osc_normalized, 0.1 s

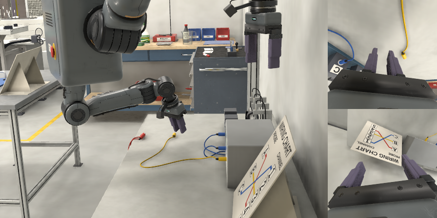R 389 -367 453, 0 0 -100, 0 100 0, 94. L 442 309 71, 34 15 -93, -41 91 0, 27. Base. Camera -266 -1352 643, 35 90 -26, 93 -37 -3

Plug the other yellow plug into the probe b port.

[0.000, 0.000, 0.000, 0.000, 0.000, 0.000, -1.00, 0.000, 0.065, -0.008, -0.001, 0.000, 0.100, 0.43, 0.000, 0.000, 0.000]
